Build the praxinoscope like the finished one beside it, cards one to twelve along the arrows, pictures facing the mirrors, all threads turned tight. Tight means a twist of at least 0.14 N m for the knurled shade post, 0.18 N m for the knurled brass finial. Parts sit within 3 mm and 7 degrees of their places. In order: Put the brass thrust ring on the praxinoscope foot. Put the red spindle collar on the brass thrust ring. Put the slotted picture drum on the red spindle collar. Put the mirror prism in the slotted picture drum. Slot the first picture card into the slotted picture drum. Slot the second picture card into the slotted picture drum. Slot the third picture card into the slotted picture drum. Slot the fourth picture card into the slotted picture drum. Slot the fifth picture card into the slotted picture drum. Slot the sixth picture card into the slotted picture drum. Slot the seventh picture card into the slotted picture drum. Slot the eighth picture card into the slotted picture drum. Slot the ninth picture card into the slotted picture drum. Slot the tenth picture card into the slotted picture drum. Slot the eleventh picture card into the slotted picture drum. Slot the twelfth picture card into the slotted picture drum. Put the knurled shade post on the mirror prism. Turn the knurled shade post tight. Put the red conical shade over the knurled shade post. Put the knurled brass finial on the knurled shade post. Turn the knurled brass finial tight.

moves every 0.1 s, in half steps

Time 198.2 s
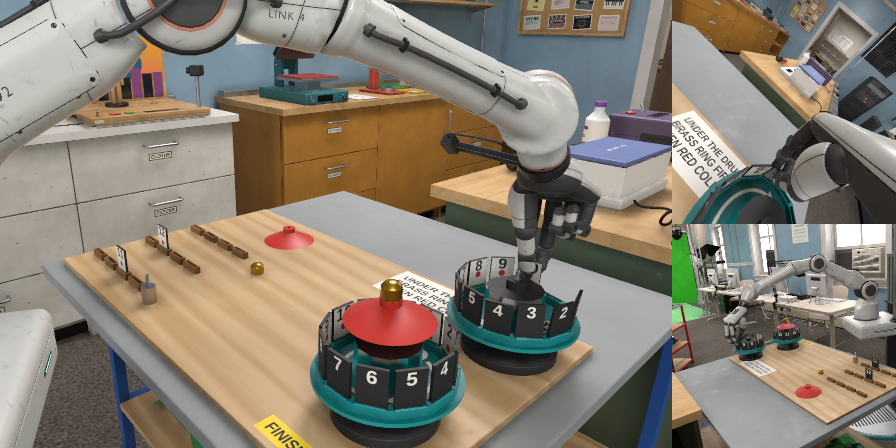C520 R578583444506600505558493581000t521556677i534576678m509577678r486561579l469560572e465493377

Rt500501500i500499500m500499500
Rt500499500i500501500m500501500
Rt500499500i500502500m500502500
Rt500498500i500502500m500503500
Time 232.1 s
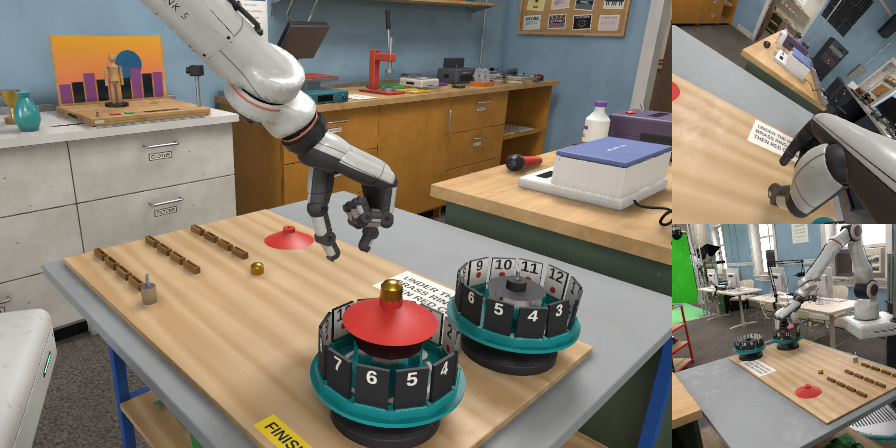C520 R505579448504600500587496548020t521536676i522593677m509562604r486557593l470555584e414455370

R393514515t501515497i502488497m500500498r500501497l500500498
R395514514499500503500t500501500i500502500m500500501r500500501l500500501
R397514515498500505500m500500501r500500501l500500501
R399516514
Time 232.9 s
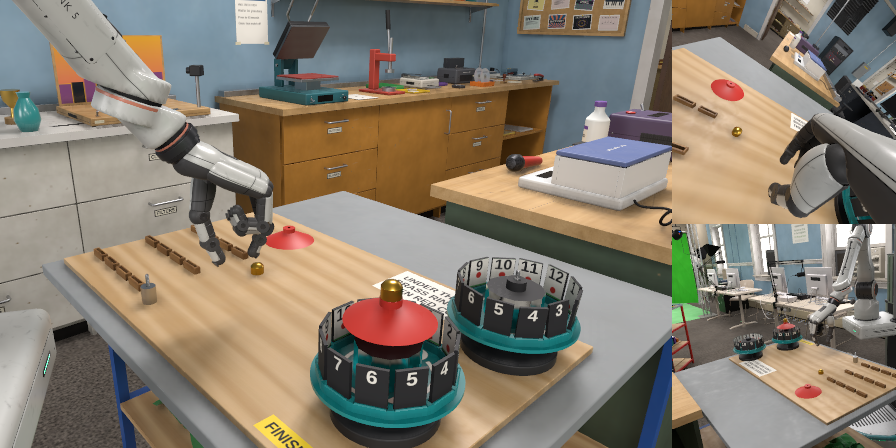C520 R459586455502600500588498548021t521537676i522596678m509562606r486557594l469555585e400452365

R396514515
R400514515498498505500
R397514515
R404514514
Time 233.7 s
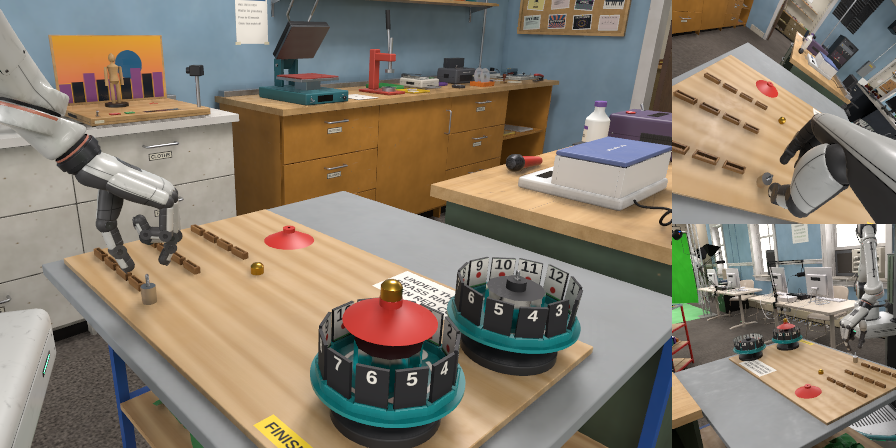C520 R422592460500600500588500548021t521537676i522596678m509562606r486557594l469555585e395453369

R500512500
R503506501
R502502499
hold
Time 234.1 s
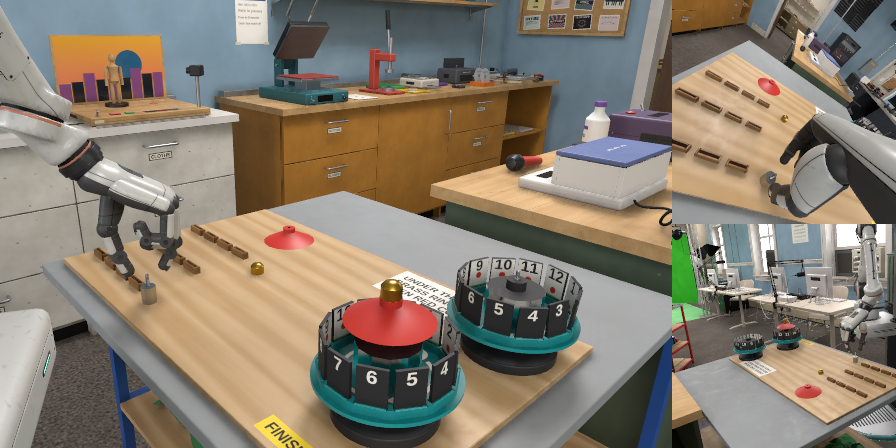C520 R422594461499600500588501548021t521537676i522596678m509562606r486557594l469555585e395453371

hold
hold
hold
R502500499
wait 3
R502518499
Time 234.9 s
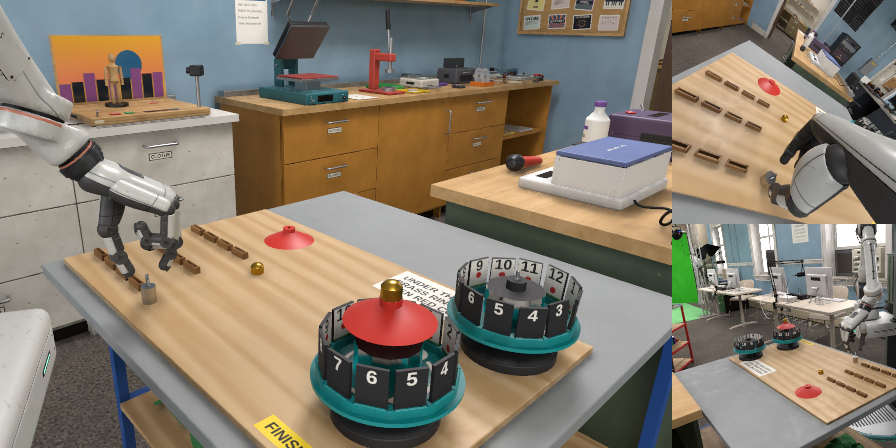C520 R422594461499600500588501548021t521537676i522596678m509562606r486557594l469555585e395453371

R502538499
R501548497
R501540497
R501524497
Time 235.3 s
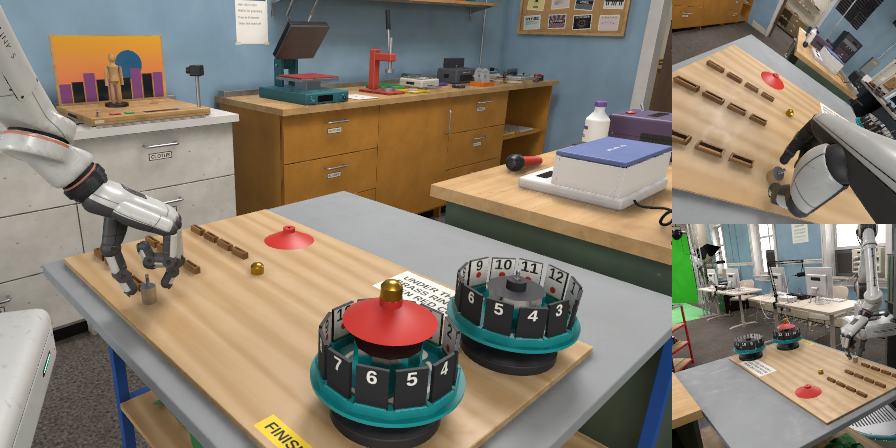C520 R423604461499600499588501548021t521537676i522596678m509562606r486557594l469555585e395456380

hold
hold
hold
Rt500503500i499499500
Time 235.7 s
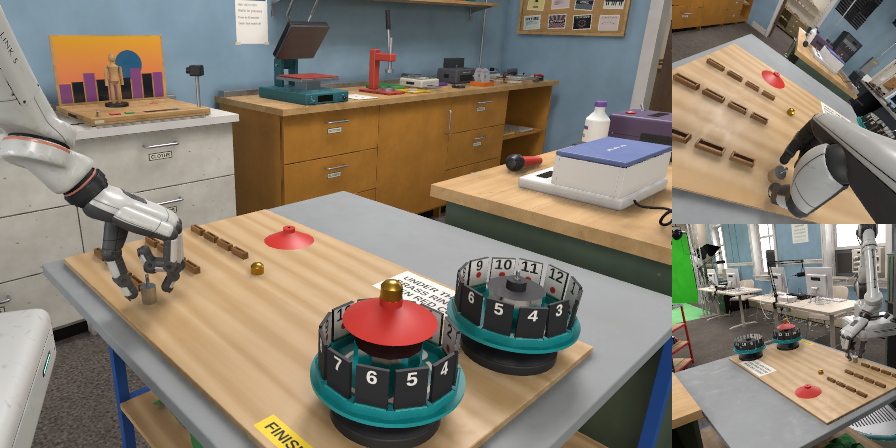C520 R423604461499600500588501548021t521537676i522596678m509562606r486557594l469555585e395456380

Rt500505500i499497500
Rt500505500
Rt500504500i500496500
Rt500503500i500496500
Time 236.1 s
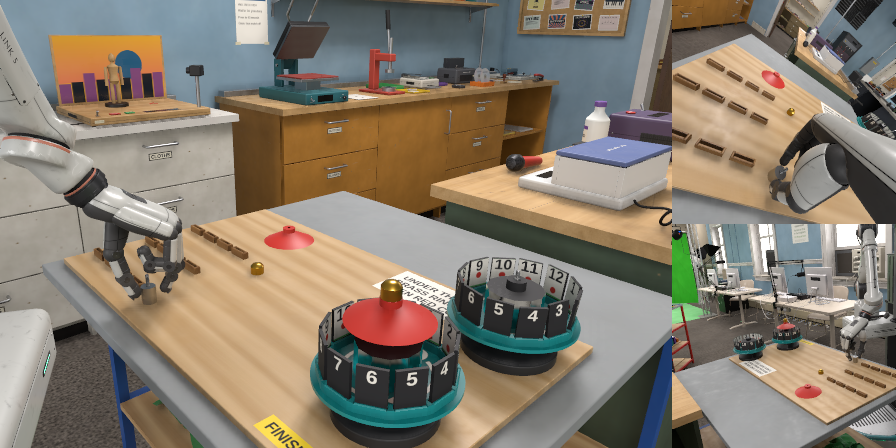C520 R423604461499600500588501548014t521542676i521593678m509562605r486557594l469555585e395456380

Rt500503500i500496500
Rt500503500i500496500
Rt500499500i501496500
Ri501496500
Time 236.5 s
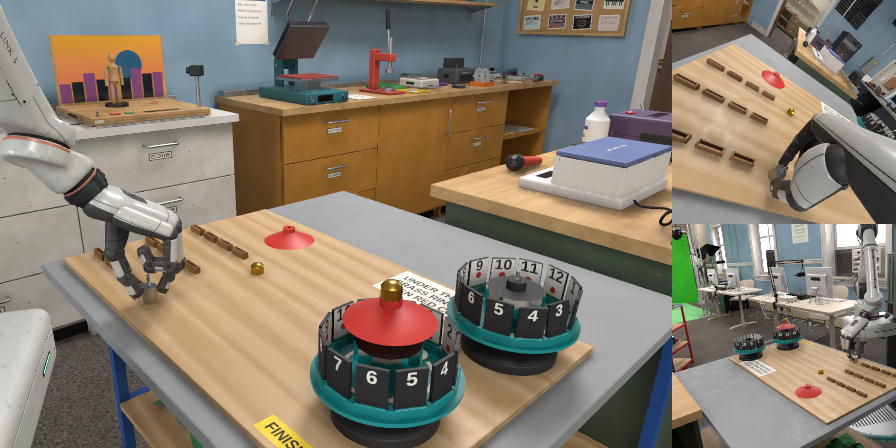C520 R423604461499600500588501548010t521544676i522588678m509562605r486557594l469555585e395456380

Ri500498500
Rt500504499i500498499m500500499
Rt501508498i501494498m500500496r500500496l501501497
R501496497t501511498i501492498m500499495l501501496
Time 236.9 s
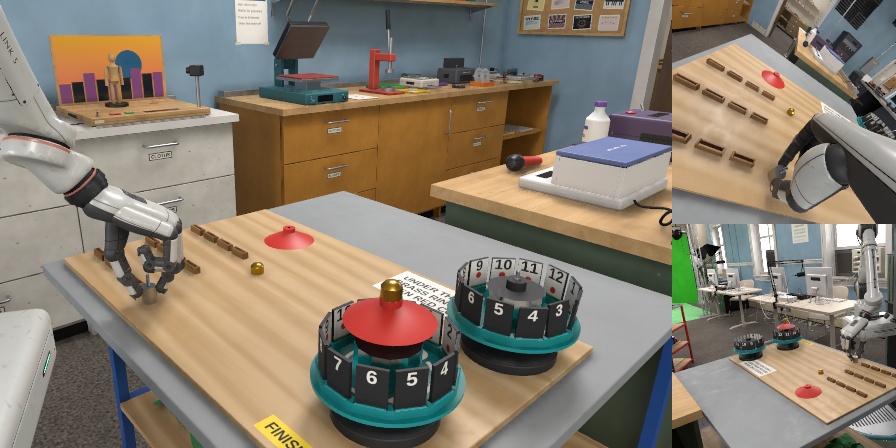C520 R423604461499600500588501548008t522545676i522586678m509562603r486557591l470556583e395456380

R507482496t501509498i501492498m500500495r500500496
R520466494500498500500m500500495r500500496l501501496
R550466488t500508498i501491497m500500496r500501496
R582470480500496500500m500500496r500501496l501501497
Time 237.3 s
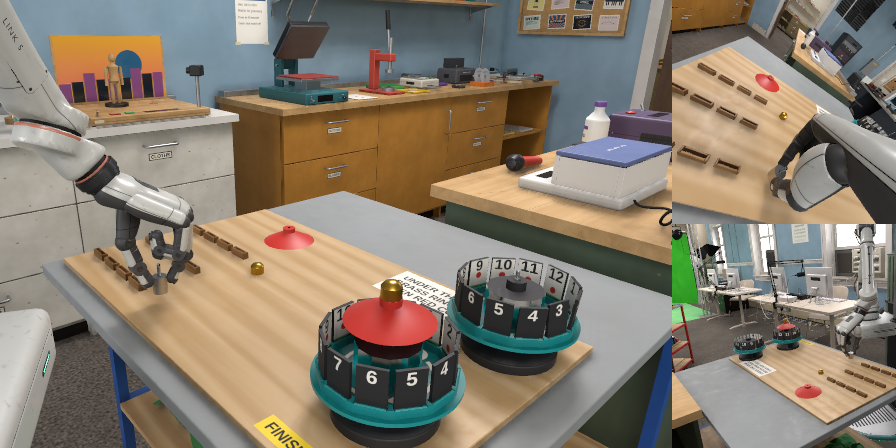C520 R431599459499600499587501550007t522546676i522586678m509562597r486558586l470557578e396454375

R597474475500496500500m500500496r500501496l500501497
R601474473500496500500
R603474474500496500500m500500496r500501496l500501497
R603474474501496497500
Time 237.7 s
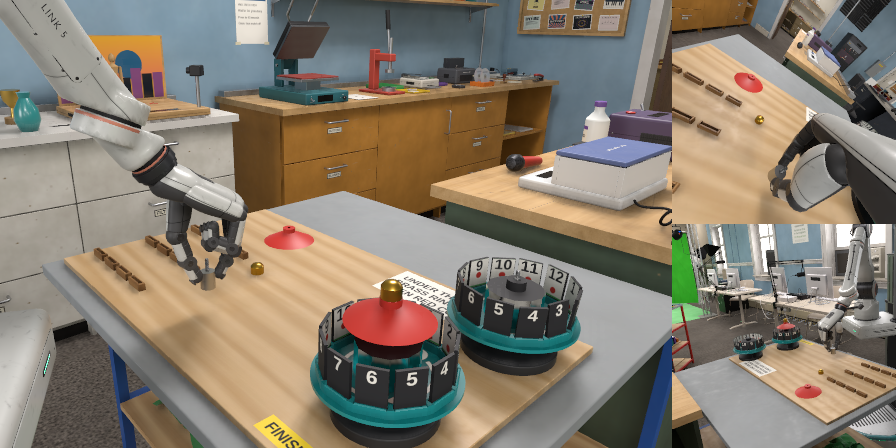C520 R453593454498600499585502553007t521546676i522586677m510562592r486559582l469559574e401453368

R606472475501496497500m500501496r499501497l500501497
R600472476501496497500
R600472476501496497500m500501498r499502499
R594472477
